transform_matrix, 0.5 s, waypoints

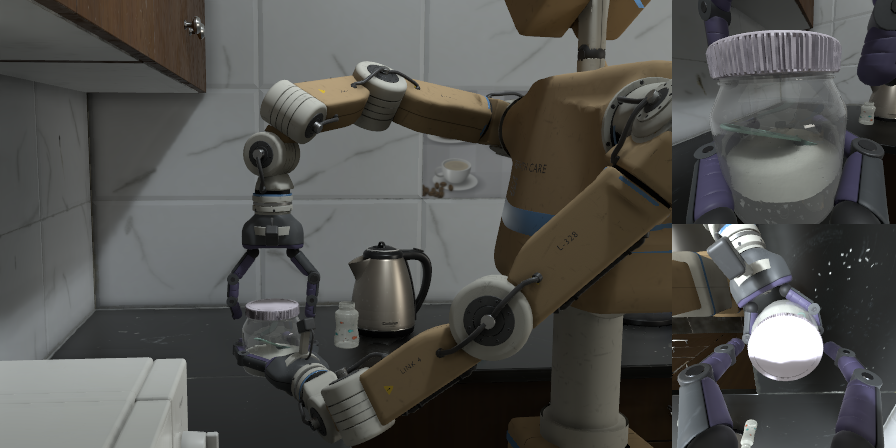R 468 -70 217, 0 0 -100, 100 -6 0, 94, tips 0 -55 146, 0 55 147. L 482 -101 159, 42 -90 15, -91 -42 0, 60, tips 0 40 145, 0 -36 145. Camera 473 1042 485, -9 -99 -12, -100 9 0
right matrix: 0.062 0.998 -0.001 0.468 0.998 -0.062 0.000 -0.070 0.000 -0.001 -1.000 0.217; gripper: 0.094; thumb: 0.000 -0.055 0.146; index: 0.000 0.055 0.147
left matrix: -0.062 -0.906 0.418 0.482 0.132 -0.423 -0.897 -0.101 0.989 0.000 0.145 0.159; gripper: 0.060; thumb: 0.000 0.040 0.145; index: 0.000 -0.036 0.145

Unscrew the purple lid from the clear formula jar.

right matrix: 0.059 0.998 -0.001 0.467 0.998 -0.059 0.000 -0.071 0.000 -0.001 -1.000 0.217
left matrix: -0.060 -0.906 0.419 0.482 0.129 -0.423 -0.897 -0.101 0.990 0.000 0.143 0.159; gripper: 0.045; thumb: 0.000 0.012 0.139; index: 0.000 0.002 0.133
